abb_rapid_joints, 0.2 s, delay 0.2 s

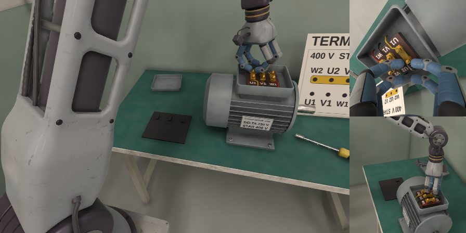R joints 25 30 85 -13 62 -71, 849 -312 229, -3 -21 -98, 61 77 -19, 12, tips 19 -14 130, 18 14 131, -18 13 130, -18 -13 130. Torso joints 305. Base. Camera 275 -215 535, 70 23 -68, 25 -96 -7
MoveAbsJ [25.4,29.6,85.0,-13.5,62.4,-71.4], vmax, fine, tool0;
g_MoveTo 11.5;
Set_thumb [18.8,-13.8,130.3];
Set_index [18.4,13.7,130.6];
Set_middle [-18.4,13.1,130.2];
Set_ring [-18.4,-13.2,130.5];
Set_torso [305.1];
Set_base [0.0,0.0,0.0];

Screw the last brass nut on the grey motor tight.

MoveAbsJ [26.8,25.3,92.1,-6.8,52.0,-119.6], vmax, fine, tool0;
g_MoveTo 11.9;
Set_thumb [18.8,-14.1,130.3];
Set_index [18.4,13.6,130.7];
Set_middle [-18.4,13.3,130.4];
Set_ring [-18.4,-13.4,130.6];
Set_base [0.1,0.0,0.0];
